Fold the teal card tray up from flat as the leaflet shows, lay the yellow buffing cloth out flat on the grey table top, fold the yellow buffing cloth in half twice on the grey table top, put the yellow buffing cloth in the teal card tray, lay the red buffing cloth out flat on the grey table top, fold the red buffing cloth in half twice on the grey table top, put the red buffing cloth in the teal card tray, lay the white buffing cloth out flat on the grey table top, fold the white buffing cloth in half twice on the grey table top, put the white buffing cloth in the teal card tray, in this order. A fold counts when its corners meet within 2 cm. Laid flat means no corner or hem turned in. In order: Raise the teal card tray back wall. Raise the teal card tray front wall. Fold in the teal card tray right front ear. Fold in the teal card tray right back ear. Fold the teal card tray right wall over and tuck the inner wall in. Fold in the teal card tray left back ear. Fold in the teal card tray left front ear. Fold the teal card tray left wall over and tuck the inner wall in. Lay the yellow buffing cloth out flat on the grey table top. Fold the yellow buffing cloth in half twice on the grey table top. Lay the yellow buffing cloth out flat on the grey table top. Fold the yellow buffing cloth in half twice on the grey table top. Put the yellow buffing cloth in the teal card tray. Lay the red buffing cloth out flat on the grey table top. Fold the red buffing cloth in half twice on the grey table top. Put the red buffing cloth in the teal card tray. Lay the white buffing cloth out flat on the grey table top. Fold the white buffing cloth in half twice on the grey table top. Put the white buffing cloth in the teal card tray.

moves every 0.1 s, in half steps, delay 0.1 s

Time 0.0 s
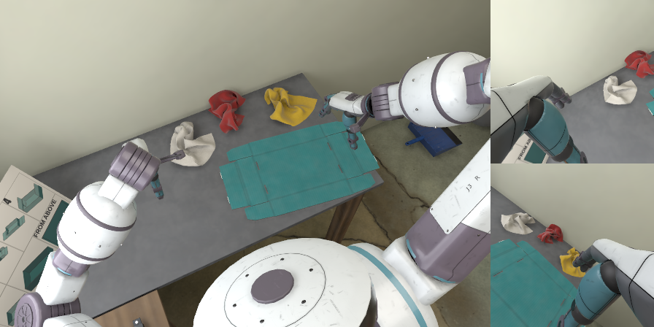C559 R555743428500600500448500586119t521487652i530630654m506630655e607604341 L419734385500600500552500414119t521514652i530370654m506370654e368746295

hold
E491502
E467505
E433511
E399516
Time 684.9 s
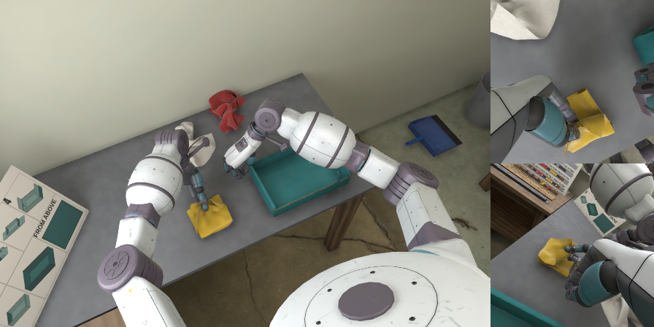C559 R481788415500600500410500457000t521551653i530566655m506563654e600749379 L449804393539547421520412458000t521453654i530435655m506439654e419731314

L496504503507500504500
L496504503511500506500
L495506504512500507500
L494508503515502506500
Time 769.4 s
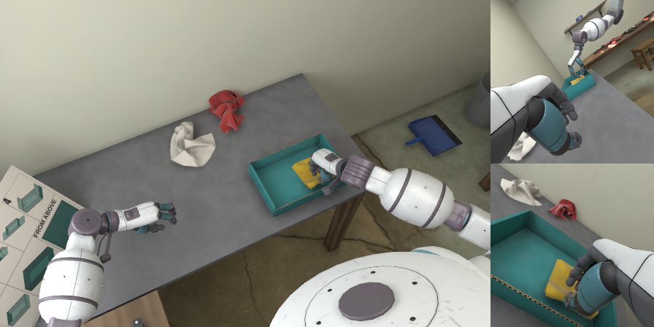C559 R548803420497600507456492590014t521541653i530575655m506575654e661750335 L420793373537591520419542458024t521464653i530420655m506420655e387743245

R501476503494500499500t500498500i500502500m500501500
R497472505493500496500t500496500i500504500m500504500
R496472503493500496500t500499500i500501500m500501500
R497470505495500497500t500496500i500504500m500505500
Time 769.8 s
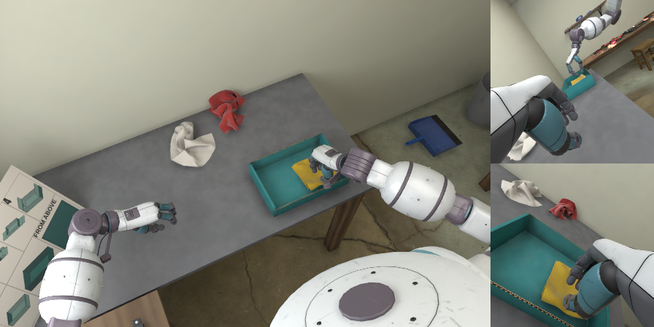C559 R548798421499600503456497590021t521537653i530579655m506579654e661747338 L420793373537591520419542458024t521464653i530420655m506420655e387743245

R497470505495500497500t500493500i500507500m500507500
R491468509t500490500i500510500m500510500
R483466511t500489500i500511500m500510500
R479464514t500491500i500508500m500508500
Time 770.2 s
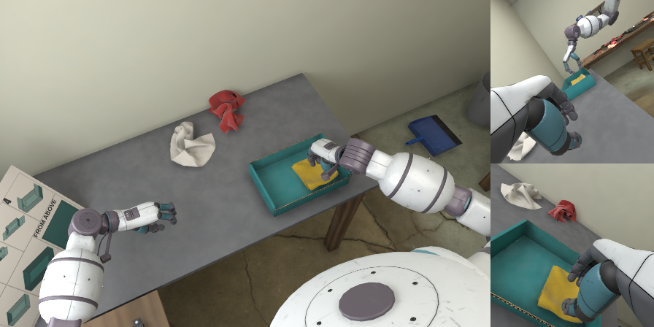C559 R546791422500600500456500590039t521529653i530588655m506588654e660745342 L420793373537591520419542458024t521464653i530420655m506420655e387743245

R479462514
R480464512
R480466512
R486478508
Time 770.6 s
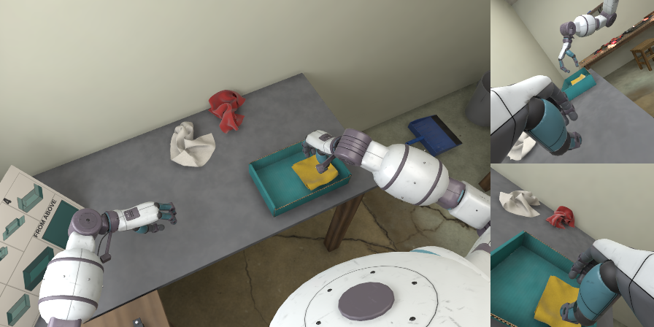C559 R541783425500600500456500590052t521522653i530594655m506594655e654746349 L420793373537591520419542458024t521464653i530420655m506420655e387743245

hold
hold
hold
R493500510
R480502521500502500500
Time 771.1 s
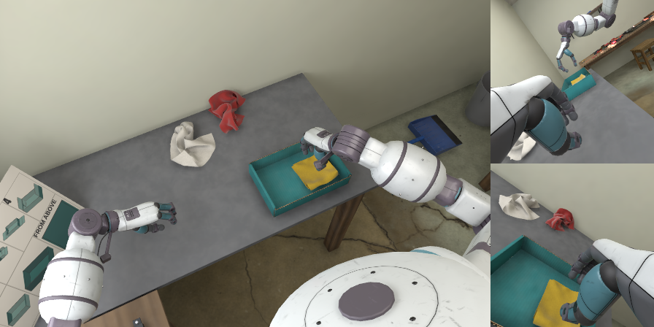C559 R541782425500600500456500590052t521522653i530594655m506594655e654746349 L420793373537591520419542458024t521464653i530420655m506420655e387743245

R468502535
R458502543500504500500
R455500549500506500500
R455502549
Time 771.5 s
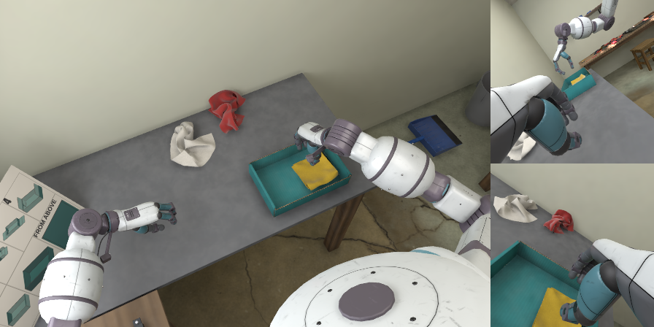C559 R535782432500600500458500591052t521522653i530594655m506594655e645750354 L420793373537591520419542458024t521464653i530420655m506420655e387743245

R457500550502504501500
R455500549502506501500
R455500549
R454500548503504499500
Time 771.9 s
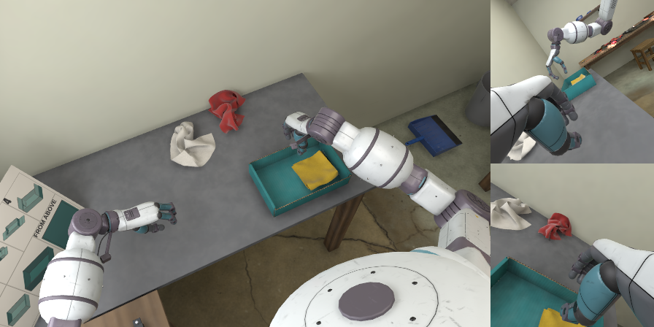C559 R524782444500600499462500592052t521522653i530594655m506594655e629756362 L420793373537591520419542458024t521464653i530420655m506420655e387743245

R453500549502506501500
R451502548500506500500e438502530
R455506549500504500500
R458508548503504499500
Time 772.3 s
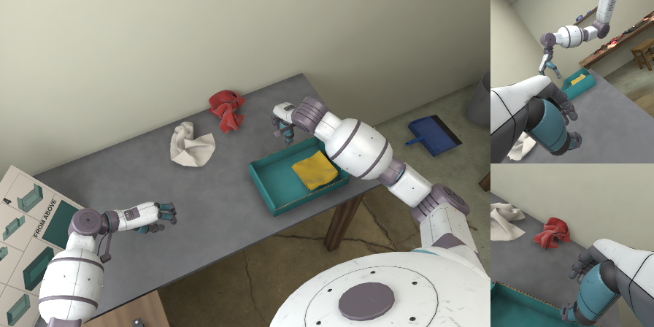C559 R516783453500600499465501594052t521522653i530594655m506594655e618757367 L420793373537591520419542458024t521464653i530420655m506420655e387743245

R457516545503506499500
R457518545501506498500
R457522545501506498500
R457522545501506498500
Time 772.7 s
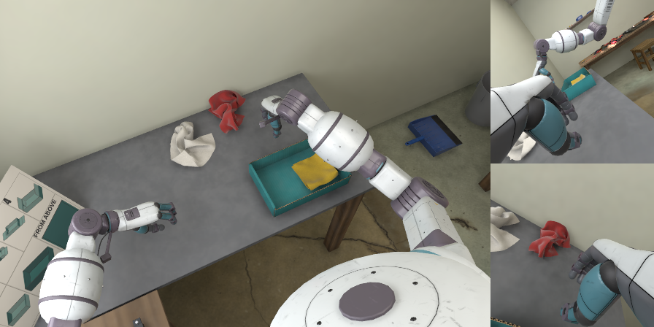C559 R507785463501600499468501595052t521522653i530594655m506594655e605757372 L420793373537591519419542458024t521464653i530420655m506420655e387743245

R457524545501506498500
R458522543501506498500
R458524543501506498500
R456522544501506498500
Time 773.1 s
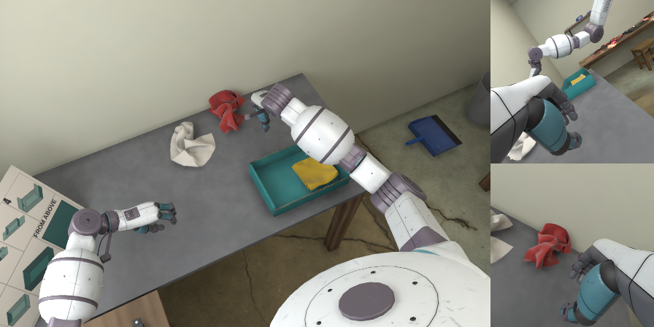C559 R498790472502600498472503596052t521522653i530594655m506594655e591756376 L420793373537591520419542458024t521464653i530420655m506420655e387743245

R456524544501506498500
R457526542501506498500
R462536536501506498500
R467542532501506498500
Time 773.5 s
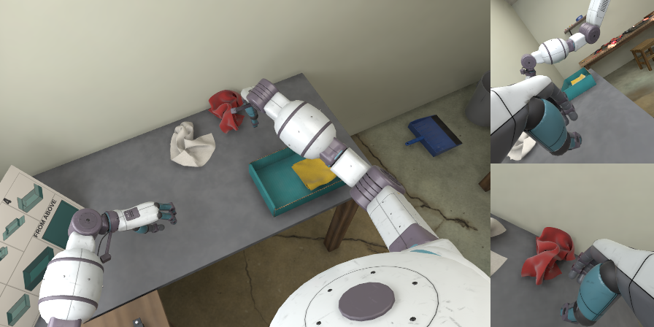C559 R488795481504600497477504597052t521522653i530594655m506594655e576753379 L420793373537591520419542458024t521464653i530420655m506420655e387743245

R472550526503506499500
R478554520504506497500e461494501
R487550511
R493538505
